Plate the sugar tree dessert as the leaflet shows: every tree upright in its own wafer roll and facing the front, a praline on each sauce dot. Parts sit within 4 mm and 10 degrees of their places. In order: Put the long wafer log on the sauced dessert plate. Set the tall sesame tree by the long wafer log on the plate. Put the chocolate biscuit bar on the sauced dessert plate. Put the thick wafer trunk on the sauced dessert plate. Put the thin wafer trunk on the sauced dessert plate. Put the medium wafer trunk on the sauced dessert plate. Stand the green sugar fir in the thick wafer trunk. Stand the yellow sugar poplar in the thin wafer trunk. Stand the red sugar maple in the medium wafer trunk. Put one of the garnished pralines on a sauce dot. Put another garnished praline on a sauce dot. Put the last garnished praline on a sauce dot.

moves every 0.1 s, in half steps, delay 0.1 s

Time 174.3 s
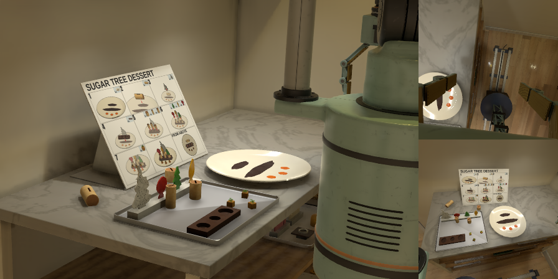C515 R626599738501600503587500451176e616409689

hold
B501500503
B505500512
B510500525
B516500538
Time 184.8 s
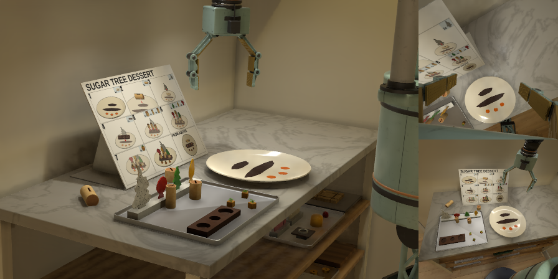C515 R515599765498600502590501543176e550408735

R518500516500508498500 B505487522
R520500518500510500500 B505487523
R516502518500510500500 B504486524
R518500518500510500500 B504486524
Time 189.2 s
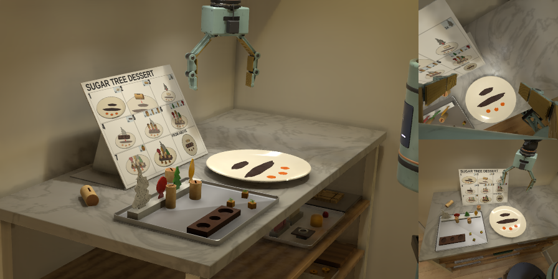C515 R514599764498600502590500543176e559409750

R503498512500504500500 B497494511
R501500512500504500500 B498495510
R499502512500504500500 B499495509
R499500510500504500500 B498496508
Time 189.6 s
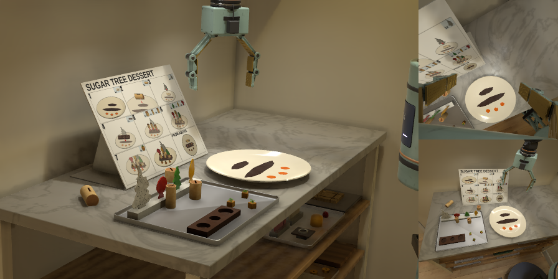C515 R514599764499600502590500544176e560409750

R501500510 B498496508
R503498508502502500500 B499497507
R499502508502502500500 B499497506
R502500504500502500500 B499498504
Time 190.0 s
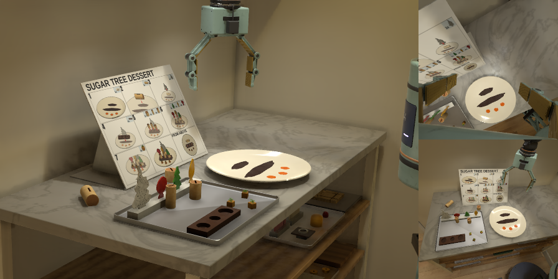C515 R514600764499600502590500544176e560409751

R499500506 B499498504
hold
R500500502500502500500 B499499502
hold
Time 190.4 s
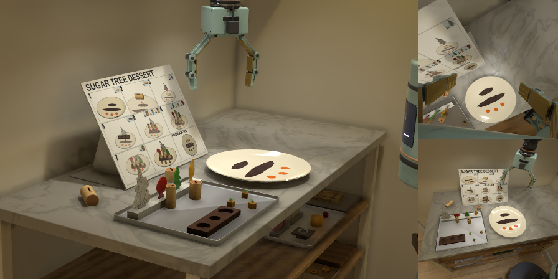C515 R514599764499600502590500544176e560409751

hold
hold
hold
R500500498500500500488
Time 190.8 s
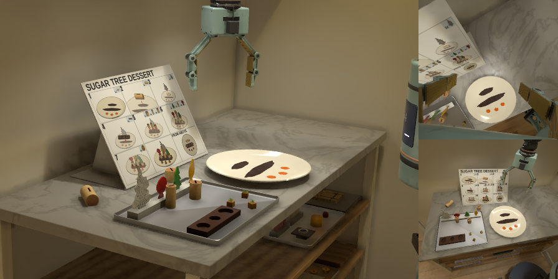C515 R514599764499600502590500543176e560409751

R495502487
R489500475500500500476
R482500458
R478502443500502500486
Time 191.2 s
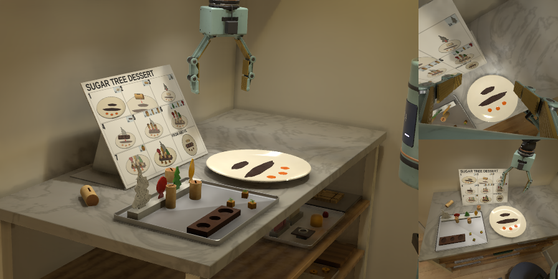C515 R512599761499600502590500543152e560409749

R473504429
R468502420500502500488
R467502416
R467504414498500502489
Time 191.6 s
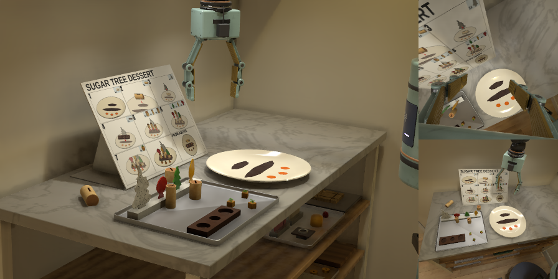C515 R506600745499600503591499542128e556411738

R467502416
R467500416498502502489
R467500414
R465502414498502502488
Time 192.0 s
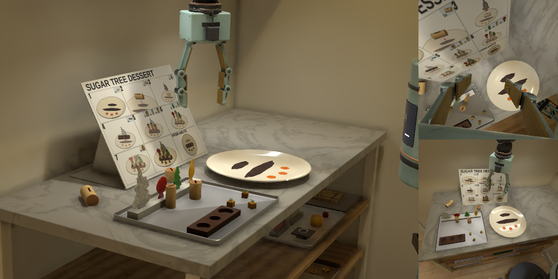C515 R499600727499600504591499541105e553413725

R465502416
R465502416496502502488
R463504414
R465508414496500502489
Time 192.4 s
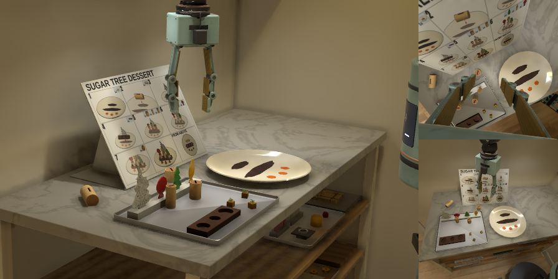C515 R491601708499600504592499539080e550416713

R468506422498500502500
R473502435498502502489
R481500452
R487502469
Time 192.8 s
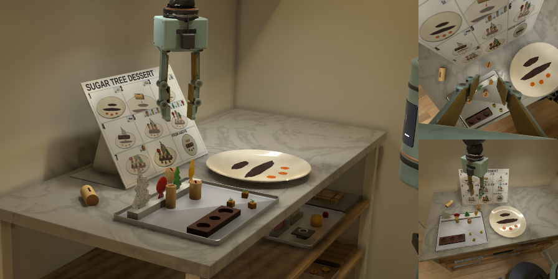C515 R484602693499600504592499539057e548420702

R494502483
hold
hold
hold
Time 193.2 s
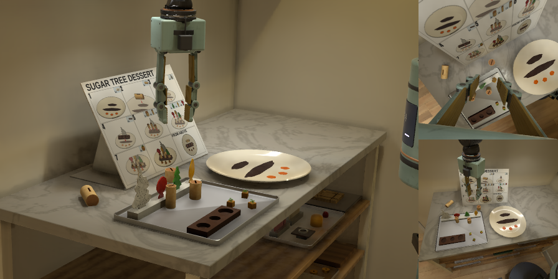C515 R483602689499600503592500539057e547421700

R488502495
R475506485500500500503
R461512474
R447514466500502500496
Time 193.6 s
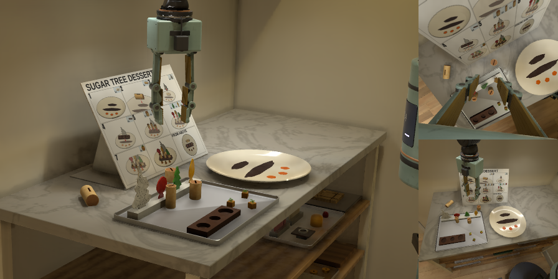C515 R480603688499600503592500539060e546423699

R436520461
R424524456498502502493
R421526452
R419524451
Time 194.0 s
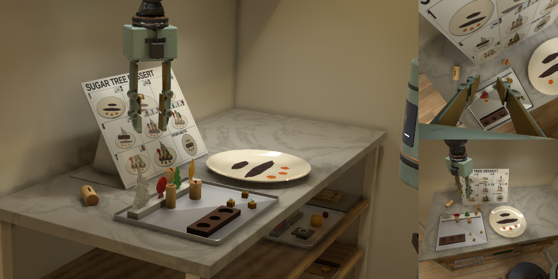C515 R466607679500600502593499537053e539433695

R500502502500500500500
hold
hold
R502500500
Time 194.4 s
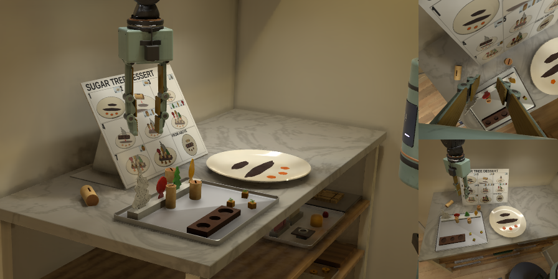C515 R465608678501600503593498537053e538436693

hold
R500500500500500500497
R502498500498500504500
R504496500497500508500
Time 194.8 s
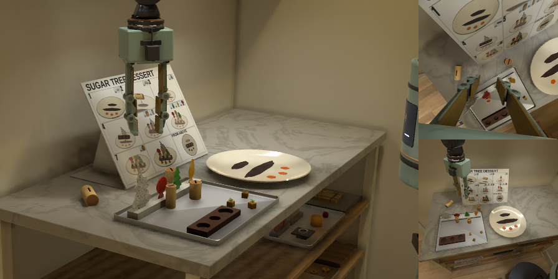C515 R465608678500600503593499537052e538435693

R508496503497500512500
R508496503496500518500
R508494503496500524500
R506488501493500525500
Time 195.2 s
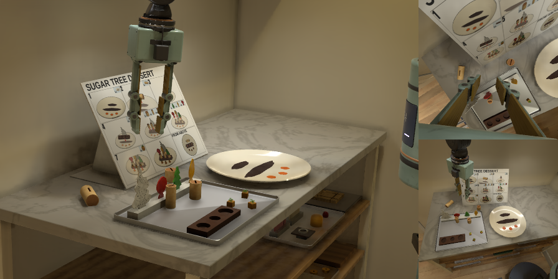C515 R467607679490599500592510537050e541431694

R504486500493500527500
R500482502493500527500
R500474500493500527500
R498470500495500528500
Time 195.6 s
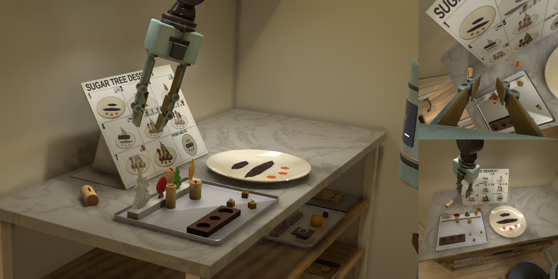C515 R468604679470595495588530536050e547423696

R498468500495500528500
R498466498493500527500
R496462500493500527500
R498458500493500527500
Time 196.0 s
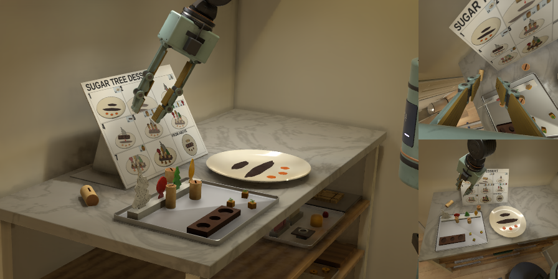C515 R467597679451587492580549534050e552417697

R500452500493500529500
R500446502493500529500
R502444502493500527500
R504444502493500527500
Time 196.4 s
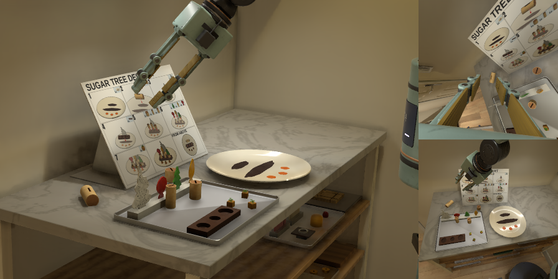C515 R468586679434574488568566532050e556412698

R506440503493500529500
R510438503493500529500
R514436503493500529500
R514436503493500529500
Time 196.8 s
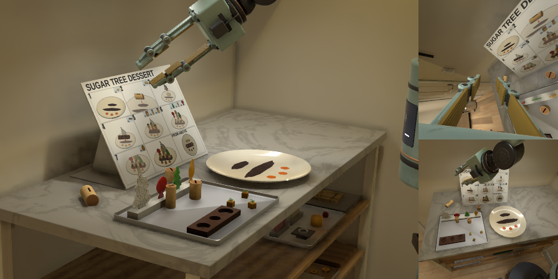C515 R470573680420559485553580528050e560409699

R514440503495500528500
R514448503496500524500
R510460503496500520500
R508472501497500514500
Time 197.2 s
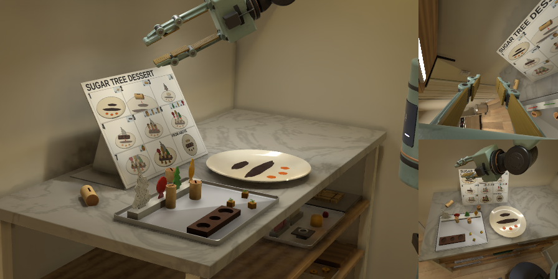C515 R473561681412544483539589525050e562407699

R502488500497500508500
R500498500
R498502500
R500500500500500502500
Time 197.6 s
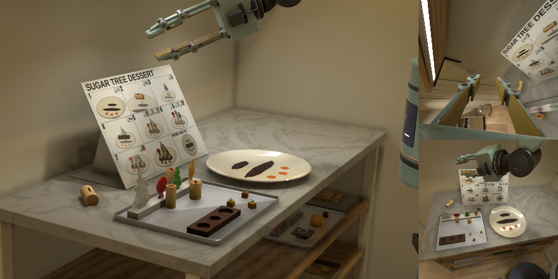C515 R474559681410539482535591524050e561407699

hold
hold
hold
hold
R494512495500500496500
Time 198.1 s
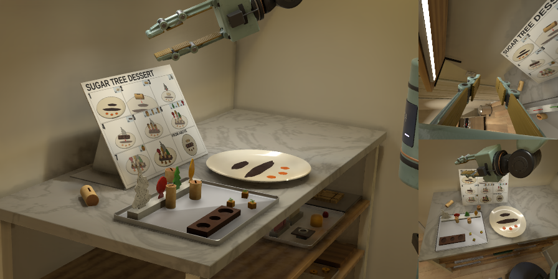C515 R474559681410539482534591524050e561407699

R487524493501500492500
R479538488501500488500
R474550483504500484500
R470564481504500478500
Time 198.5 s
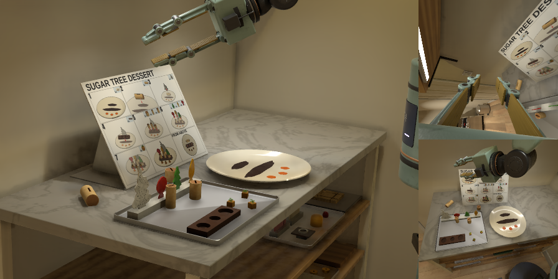C515 R471563679411543482538589524050e559409698

R466576480505500472500
R466580480505500470500
R468582481505500468500
R472580481505502468500
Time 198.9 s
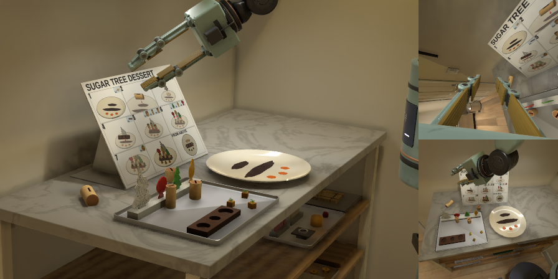C515 R464579675420558484553581527050e555414695

R476572481505502468500
R482566480505500468500
R484562482505500468500
R488560483507500469500
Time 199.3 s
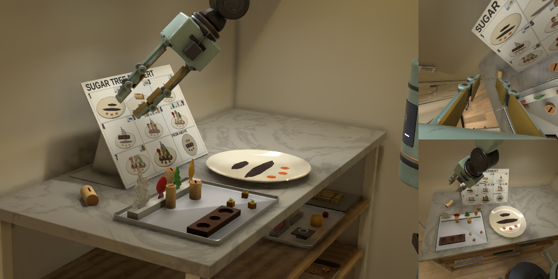C515 R458595671434574487569566529050e550421692

R490556483507500471500
R493550485507500471500
R497544486505502470500
R502534484505502474500
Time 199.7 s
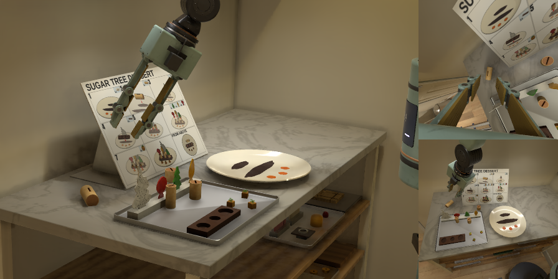C515 R456607667452587491582548531050e544428689

R503528488504500478500
R503524488506500479500
R507524487506502477500
R498530482509500475500
